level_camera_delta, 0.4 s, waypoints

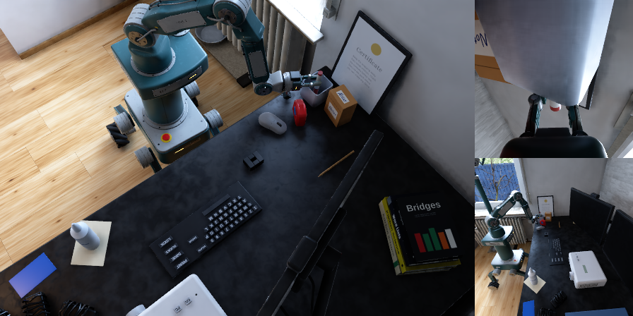R 283 1331 988, 99 5 10, -10 0 100, 15. Camera 1435, 0 89 45, 100 0 0

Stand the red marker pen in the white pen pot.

R500504500500500500485
